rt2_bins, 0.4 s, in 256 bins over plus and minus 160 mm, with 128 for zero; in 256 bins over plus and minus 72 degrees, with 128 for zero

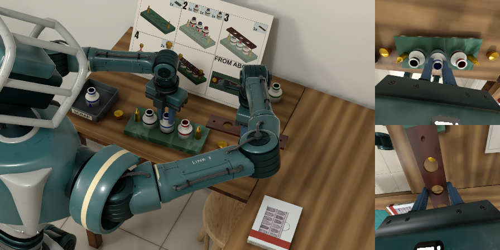R 539 -295 107, 0 0 -100, 98 20 0, 45. L 488 -65 74, 0 0 -100, 0 -100 0, 23. Base. Camera -505 -719 1412, 56 33 -76, 53 -85 2

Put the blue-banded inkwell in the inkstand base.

0 128 128 128 128 128 128 163 128 127 124 128 128 128 211 128 128 128
